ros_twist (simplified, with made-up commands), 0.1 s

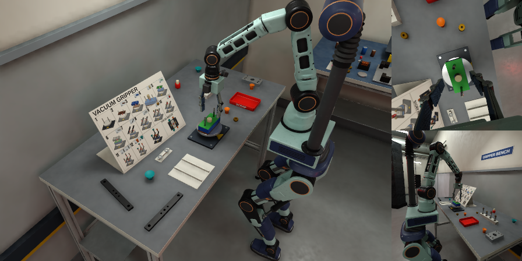R 395 174 991, 0 0 -100, -100 1 0, 76. Base. Camera -167 1172 1857, 41 -63 -65, -84 -54 0

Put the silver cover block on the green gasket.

twist: {linear: {x: 0.007, y: -0.139, z: 0.010}, angular: {x: 0.00, y: -0.01, z: -0.58}}
gripper: {position: 0.076}
cmd_vel: {linear: {x: 0.000, y: 0.000}, angular: {z: 0.00}}
